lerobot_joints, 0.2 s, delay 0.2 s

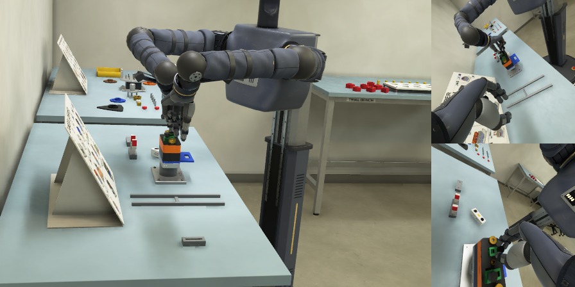R joints 93 8 -101 87 121 -104 -131, 398 -21 1010, 0 0 -100, -86 -51 0, 11, tips 15 34 125, 24 59 126, 7 61 125, -10 40 66, -21 39 59. L joints 101 42 -105 56 138 -93 -97, 582 291 1088, 0 0 -100, 34 94 0, 26, tips 14 -26 124, 24 -67 125, 6 -67 125, -10 -40 66, -22 -39 60. Torso joints 749. Base. Camera 1465 1550 1490, -60 -76 -27, -79 60 8
{"right_j1.pos": 93.1, "right_j2.pos": 7.7, "right_j3.pos": -101.5, "right_j4.pos": 86.8, "right_j5.pos": 121.1, "right_j6.pos": -104.2, "right_j7.pos": -131.2, "right_grip.pos": 12, "right_thumb_x.pos": 14.9, "right_thumb_y.pos": 33.5, "right_thumb_z.pos": 124.6, "right_index_x.pos": 24.3, "right_index_y.pos": 58.8, "right_index_z.pos": 125.7, "right_middle_x.pos": 6.5, "right_middle_y.pos": 60.6, "right_middle_z.pos": 125.5, "right_ring_x.pos": -9.8, "right_ring_y.pos": 40.3, "right_ring_z.pos": 66.1, "right_little_x.pos": -21.0, "right_little_y.pos": 38.9, "right_little_z.pos": 59.4, "left_j1.pos": 100.6, "left_j2.pos": 42.2, "left_j3.pos": -105.2, "left_j4.pos": 56.0, "left_j5.pos": 137.7, "left_j6.pos": -92.6, "left_j7.pos": -97.4, "left_grip.pos": 27, "left_thumb_x.pos": 14.4, "left_thumb_y.pos": -26.2, "left_thumb_z.pos": 124.0, "left_index_x.pos": 23.7, "left_index_y.pos": -67.4, "left_index_z.pos": 125.2, "left_middle_x.pos": 6.1, "left_middle_y.pos": -67.3, "left_middle_z.pos": 125.0, "left_ring_x.pos": -10.1, "left_ring_y.pos": -40.0, "left_ring_z.pos": 65.8, "left_little_x.pos": -21.6, "left_little_y.pos": -38.7, "left_little_z.pos": 59.8, "t1.pos": 748.6, "forward.pos": 0.0, "left.pos": 0.0, "turn_left.pos": 0.0}

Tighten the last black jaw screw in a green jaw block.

{"right_j1.pos": 91.5, "right_j2.pos": 16.8, "right_j3.pos": -99.9, "right_j4.pos": 89.6, "right_j5.pos": 127.5, "right_j6.pos": -90.0, "right_j7.pos": -105.6, "right_grip.pos": 0, "right_thumb_x.pos": 15.9, "right_thumb_y.pos": 43.5, "right_thumb_z.pos": 121.6, "right_index_x.pos": 22.9, "right_index_y.pos": 53.5, "right_index_z.pos": 123.4, "right_middle_x.pos": 6.5, "right_middle_y.pos": 55.3, "right_middle_z.pos": 123.4, "right_ring_x.pos": -9.8, "right_ring_y.pos": 40.3, "right_ring_z.pos": 61.0, "right_little_x.pos": -20.2, "right_little_y.pos": 40.0, "right_little_z.pos": 54.9, "left_j1.pos": 100.5, "left_j2.pos": 42.2, "left_j3.pos": -105.3, "left_j4.pos": 56.2, "left_j5.pos": 137.7, "left_j6.pos": -92.3, "left_j7.pos": -97.4, "left_grip.pos": 27, "left_thumb_x.pos": 14.3, "left_thumb_y.pos": -26.0, "left_thumb_z.pos": 123.9, "left_index_x.pos": 23.7, "left_index_y.pos": -67.3, "left_index_z.pos": 125.2, "left_middle_x.pos": 6.0, "left_middle_y.pos": -66.8, "left_middle_z.pos": 125.2, "left_ring_x.pos": -10.2, "left_ring_y.pos": -39.9, "left_ring_z.pos": 65.8, "left_little_x.pos": -21.4, "left_little_y.pos": -38.7, "left_little_z.pos": 59.8, "t1.pos": 750.2, "forward.pos": 0.1, "left.pos": 0.0, "turn_left.pos": 0.0}
